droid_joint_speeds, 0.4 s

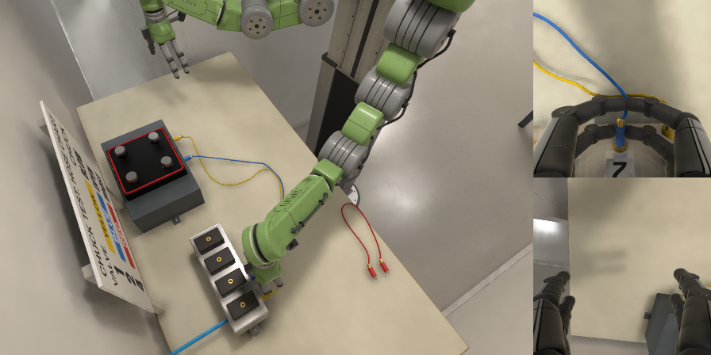R joints 36 -31 95 53 108 161 -18, 377 -416 187, 0 0 -100, 0 100 0, 126, tips 18 -74 147, 18 74 147, -18 74 147, -18 -74 147. L joints 10 16 24 64 133 131 19, 560 283 36, 0 -1 -100, 22 98 -1, 0, tips 19 8 130, 18 -3 130, -18 -13 130, -18 10 129. Torso joints 779. Base. Camera 700 440 895, -34 -38 -86, -76 65 1

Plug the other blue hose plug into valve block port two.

[0.00, 0.01, -0.01, -0.01, 0.00, 0.00, 0.00, 0.00, 0.000, 0.000, 0.000, 0.000, 0.000, 0.000, 0.000, 0.000, 0.000, 0.000, 0.000, 0.000, 0.00, 0.04, -0.03, -0.04, 0.03, -0.04, 0.03, 1.00, 0.000, 0.000, 0.000, 0.000, 0.000, 0.000, 0.000, 0.000, 0.000, 0.000, 0.000, 0.000, 0.000, 0.000, 0.000, 0.000]
